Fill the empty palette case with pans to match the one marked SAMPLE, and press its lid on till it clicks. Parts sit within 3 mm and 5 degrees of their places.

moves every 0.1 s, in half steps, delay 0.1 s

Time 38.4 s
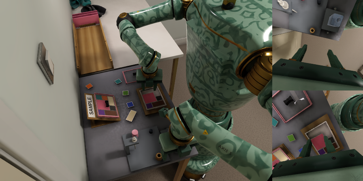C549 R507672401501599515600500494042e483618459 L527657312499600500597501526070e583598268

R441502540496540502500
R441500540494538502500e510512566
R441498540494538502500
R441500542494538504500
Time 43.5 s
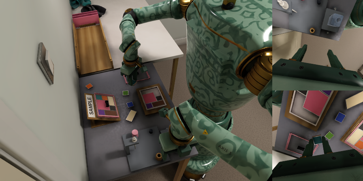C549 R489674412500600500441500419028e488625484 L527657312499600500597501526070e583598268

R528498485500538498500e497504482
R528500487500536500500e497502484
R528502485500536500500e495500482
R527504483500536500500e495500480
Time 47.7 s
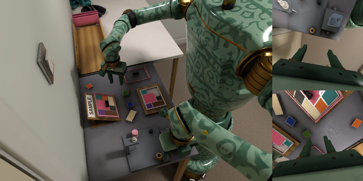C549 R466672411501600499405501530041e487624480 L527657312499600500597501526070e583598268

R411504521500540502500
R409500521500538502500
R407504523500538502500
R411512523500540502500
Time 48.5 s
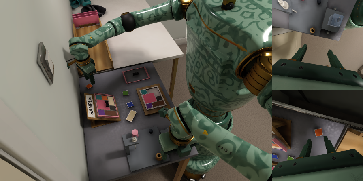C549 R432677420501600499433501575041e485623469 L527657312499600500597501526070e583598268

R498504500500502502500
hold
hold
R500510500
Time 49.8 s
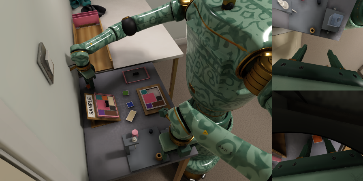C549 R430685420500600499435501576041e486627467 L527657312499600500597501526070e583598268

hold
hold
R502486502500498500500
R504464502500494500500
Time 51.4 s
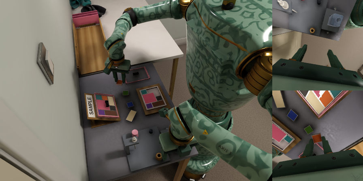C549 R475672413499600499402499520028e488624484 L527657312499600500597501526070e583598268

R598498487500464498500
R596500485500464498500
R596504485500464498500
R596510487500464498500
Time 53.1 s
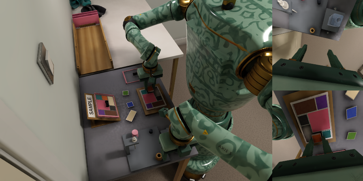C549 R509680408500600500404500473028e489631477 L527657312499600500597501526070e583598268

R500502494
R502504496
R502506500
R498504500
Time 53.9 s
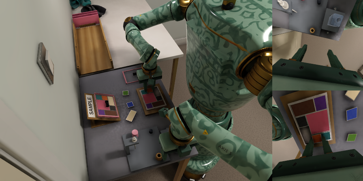C549 R509682407500600500404500473028e489632476 L527657312499600500597501526070e583598268

R500500500500500500540
R500500500500500500540
R500500500500500500534
hold
hold
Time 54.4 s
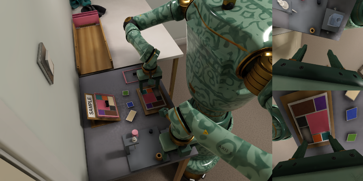C549 R509682407500600500404500473071e489632476 L527657312499600500597501526070e583598268

R500488498500496500500
R496470492500492500500
R489464476500482500500
R481470461502472500500
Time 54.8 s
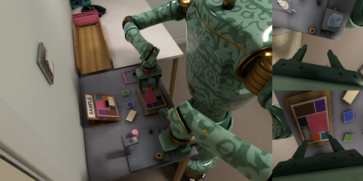C549 R508678405500600499405500469071e488630475 L527657312499600500597501526070e583598268

R472482451500466500500
R468490447500464500500
R468494447500464500500
R466494447500464500500
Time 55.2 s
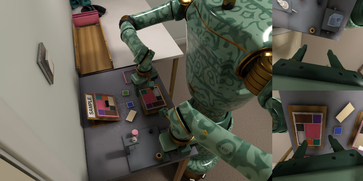C549 R502674395501600500415501447071e485625466 L527657312499600500597501526070e583598268

R466496449498464500500
R466500449498464500500
R466502447498464500500
R466502445500464502500
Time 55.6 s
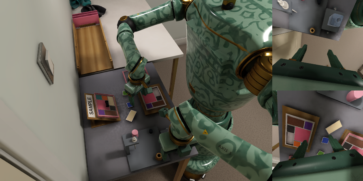C549 R494674384501600500433501426071e484620457 L527657312499600500597501526070e583598268

R466504445500464502500
R466510447498464502500
R475518461498470500500
R483524477498480500500
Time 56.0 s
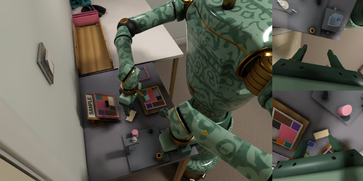C549 R487676372501600501455501411071e485617446 L527657312499600500597501526070e583598268

R492522490498490502500
hold
hold
R500502500500500500500
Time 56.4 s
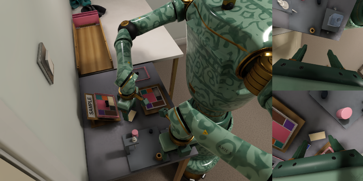C549 R485680370500600500461500408071e486619443 L527657312499600500597501526070e583598268

R504512500
R508522498
R506526498500498500500
R502522500
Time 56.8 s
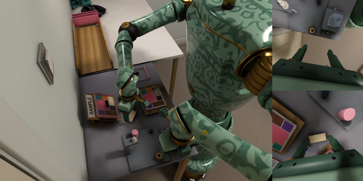C549 R486683370500600501461501408071e486620442 L527657312499600500597501526070e583598268

R502514502
hold
hold
hold
R500498500500500500479
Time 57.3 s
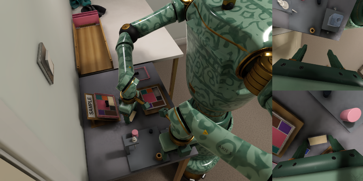C549 R486686370501600501462501407071e487622442 L527657312499600500597501526070e583598268

hold
hold
hold
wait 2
R504486502500498500500
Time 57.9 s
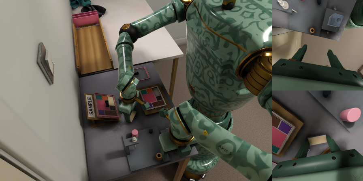C549 R486685370501600501462501407058e487622442 L527657312499600500597501526070e583598268

R506460508500492500500
R519446523500482500490
R540446547500472500500
R558460564500464500500
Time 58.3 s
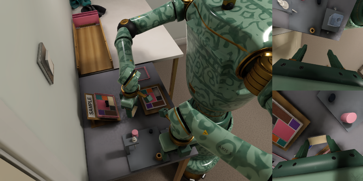C549 R489677373500600500471500404058e485618444 L527657312499600500597501526070e583598268

R566480574500462498500
R569494576502462498500
R569498576502462498500e498502550
R569500576502462498500
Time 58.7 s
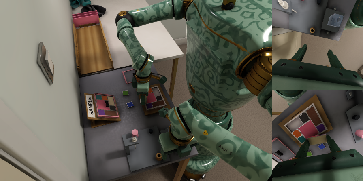C549 R503673388500600500498500400058e482614457 L527657312499600500597501526070e583598268

R571504576502462498500
R560514564502468500500
R541526543502476500500
R523526523502486498500
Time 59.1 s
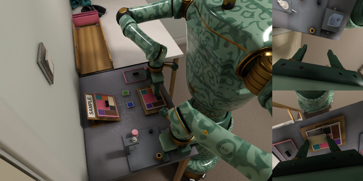C549 R516675402500600500523500403058e482615466 L527657312499600500597501526070e583598268

hold
R504502504
hold
hold
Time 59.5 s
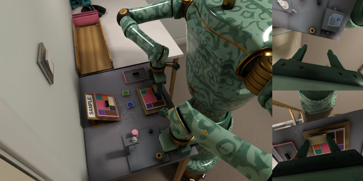C549 R518678404500600501527501404058e483616467 L527657312499600500597501526070e583598268

hold
R500510500
R500518500
R500514500
R498506498
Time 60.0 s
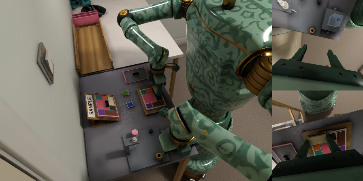C549 R518680404501600501527501404058e483618467 L527657312499600500597501526070e583598268

R498500496
R496500492
R496504492
R500506498
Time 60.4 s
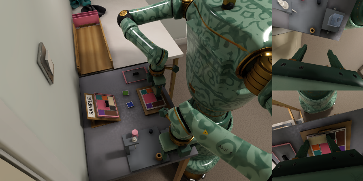C549 R517681403501600501527501404058e483618467 L527657312499600500597501526070e583598268

hold
hold
R500500502
hold
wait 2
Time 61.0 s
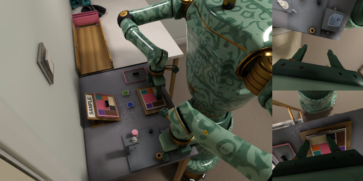C549 R517682403501600501527501404058e483619467 L527657312499600500597501526070e583598268

R502500502500500500514
R502500502500500500509
hold
R500500500
hold
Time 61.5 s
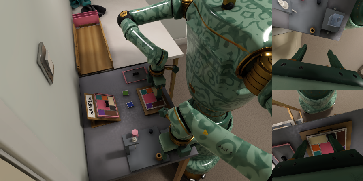C549 R517682403501600501527500404072e483619467 L527657312499600500597501526070e583598268

hold
R496488506
R488466514
R471458535
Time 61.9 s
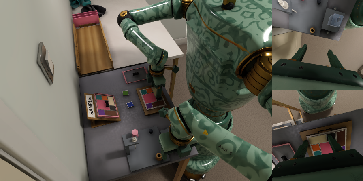C549 R517681404501600501527500404067e483618468 L527657312499600500597501526070e583598268

R450470564
R435484582
R427492588
R427498588
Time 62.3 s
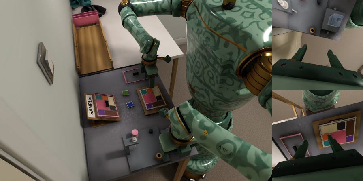C549 R507674416501600500527500404067e485611484 L527657312499600500597501526070e583598268

R429502588
R442510576
R458522553
R477522529
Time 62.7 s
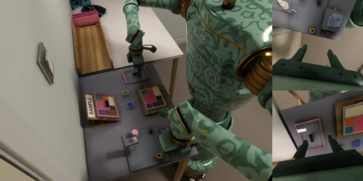C549 R493675434501600500527500404067e494607505 L527657313499600500597501526070e584598268

R490510510
hold
hold
R508510502500500502461
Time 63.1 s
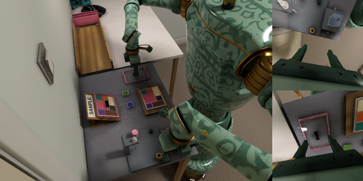C549 R490678437501600501527500404067e496608508 L527657312499600500597501526070e583598268

R512522504
R510528506500500500500
R504526504
R502516502
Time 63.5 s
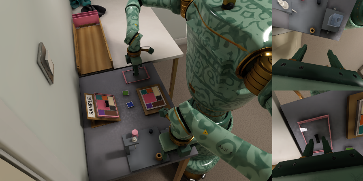C549 R492682438500600501527501404028e497610508 L527657312499600500597501526070e583598268

hold
hold
hold
R500498500500500500472
hold
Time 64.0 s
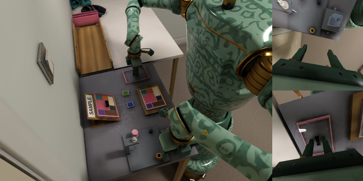C549 R492684438500600501527501404028e497611508 L527657312499600500597501526070e583598268

hold
hold
R502490500500496500500
R502472498500490500500
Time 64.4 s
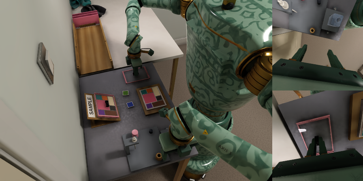C549 R492684438500600501527501404010e497611508 L527657312499600500597501526070e583598268

R504460492500480500500
R507458484500470500500
R513462476500464500500
R517468467500462500500
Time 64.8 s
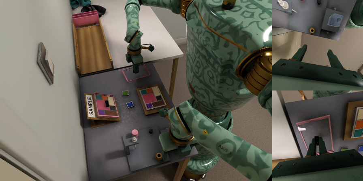C549 R492677436500600501540501408010e496607507 L527657312499600500597501526070e583598268

R519478463500460500500
R521486461500460500500e475484457
R521490459500460500500
R521492459500460500500
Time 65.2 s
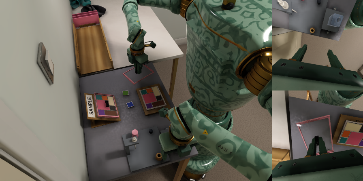C549 R496672429500600501565501424010e491604500 L527657312499600500597501526070e583598268

R521494459500460498500
R521496459500462498500
R521498457500462500500
R521500457498462500500
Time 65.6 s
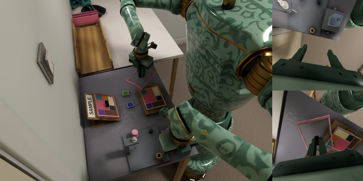C549 R500671420500600501584501446010e486602490 L527657312499600500597501526070e583598268

R523500457498460500500
R523500459500460500500
R521500459500462500500
R521500457500462500500
